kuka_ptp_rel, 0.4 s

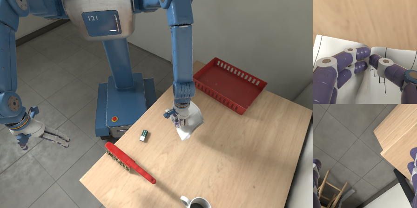R joints 123 0 64 0 -57 -90, 670 -225 199, 2 0 -100, 0 100 0, 126, tips 0 -75 146, 12 74 147, -12 74 147. L joints 121 12 88 -11 -31 21, 575 300 77, 1 0 -100, -93 -37 -1, 0, tips 0 14 142, 12 -1 144, -12 -3 143. Torso joints 590. Camera 997 153 799, -60 6 -80, 13 99 -2

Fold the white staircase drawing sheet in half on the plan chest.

R: PTP_REL {A1 -0.04, A2 -0.01, A3 -0.05, A4 0.00, A5 -0.03, A6 0.01}
L: PTP_REL {A1 -1.12, A2 0.06, A3 -0.42, A4 0.13, A5 0.70, A6 -0.20}
